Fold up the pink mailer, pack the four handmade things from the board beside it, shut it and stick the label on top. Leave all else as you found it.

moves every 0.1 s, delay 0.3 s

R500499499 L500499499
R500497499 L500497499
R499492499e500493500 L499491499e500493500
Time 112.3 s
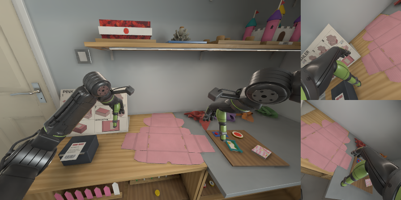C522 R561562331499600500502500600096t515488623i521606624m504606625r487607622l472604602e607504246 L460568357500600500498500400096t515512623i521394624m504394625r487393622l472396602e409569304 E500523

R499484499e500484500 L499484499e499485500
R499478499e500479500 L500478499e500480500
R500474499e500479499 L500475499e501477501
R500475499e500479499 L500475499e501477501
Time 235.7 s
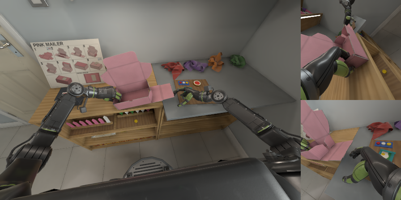C552 R539623349422561487482498598076t515501624i524592625m506592625r490540566l479539560e616592264 L446626350523593530405528486004t516463623i523445624m507443623r490457556l478458551e393601265 E492552

R496494498501502497500 L505505499498500513500
R492489498502503494500 L506505499498500513500
R489486497503504493500 L506506499497500514500
R488485496503504493500 L506506499497500514500
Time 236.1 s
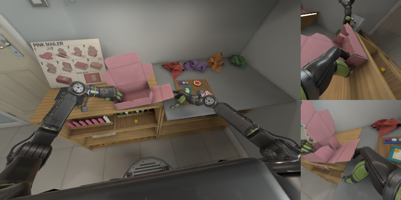C552 R531625348417555489484497599075t515502624i524592625m506592625r490540566l479539560e613596265 L447626350516594529403521486004t516463623i523445624m507443623r490457556l478458551e394600267 E492552

R488485497503504493500 L507506499498501513500t505474488m499509496
R488485498503505493500 L507505499498501512500
R493491499 L505505499498500508500t505471487i498508497m499507498
R498496500500501498500
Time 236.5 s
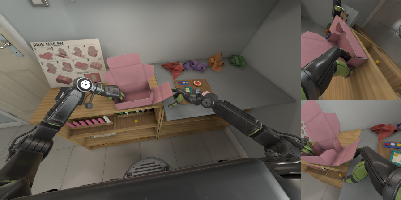C552 R527621347423563495489495599075t515502624i524592625m506592625r490540566l479539560e615593267 L448626350497596527401501485004t516465624i523446623m507446622r490457556l478458551e394596272 E492552

hold
hold
hold
Ri501500501
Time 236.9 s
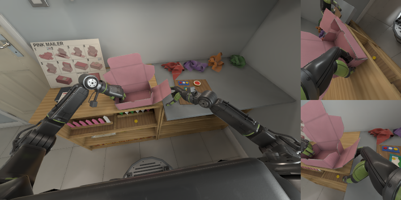C552 R524617347427569500494493600075t515502624i523592625m506592625r490540566l479539560e613595268 L449626350486596525402489485004t516466624i522447623m506446622r490457556l478458551e396595275 E492552

Lm500506498
R500500500
hold
R500499500
hold
Ri500499499
hold
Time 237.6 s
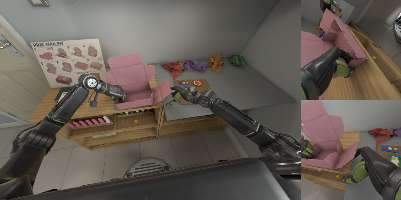C552 R524617347427569500493493600075t515502624i524592626m506592625r490540566l479539560e613595268 L449626350486596525402490485004t516466624i522447623m506446622r490457556l478458551e396595275 E492552

R499497500501500496500i500500499 L501505499499501502500
R498493500501500491500 L502505499499501503500t504470487
R497491499501500489500 L502505499499500503500
R497491499502500488500i501501500 L502505499499500503500
R497491499502500488500 L502505499499500504500
R498491500501500488500 L502505499499500504500
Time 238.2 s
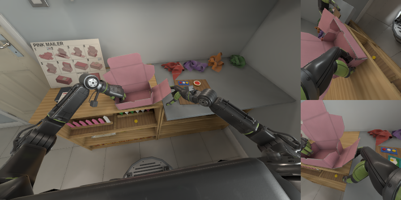C552 R524616347432573500493493600075t515502624i523591625m506592625r490540566l479539560e612595270 L449626351485596525402488486004t516466624i522447623m506446622r490457556l478458551e396594276 E492552

R499493500501500491500
hold
hold
hold
